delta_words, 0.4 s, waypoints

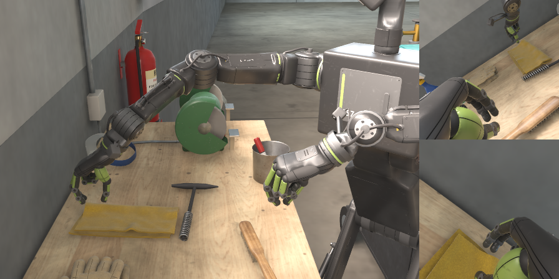R -309 576 1012, 0 100 1, -100 0 -1, 37, tips 15 21 124, 23 73 125, 6 73 125, -10 40 66, -21 39 59. L 141 465 804, -20 97 13, 98 20 1, 6, tips 15 -36 125, 24 -57 125, 6 -57 125, -10 -40 66, -22 -39 60. Camera 648, -1 38 92, 100 2 0

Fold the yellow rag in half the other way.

R left 11 away 1 cw 5 tipleft 1 open 1t500500500i501501500m501499500r500500500l500500500 L right 0 tipaway 0 open 1t500500500r500500500l500500500
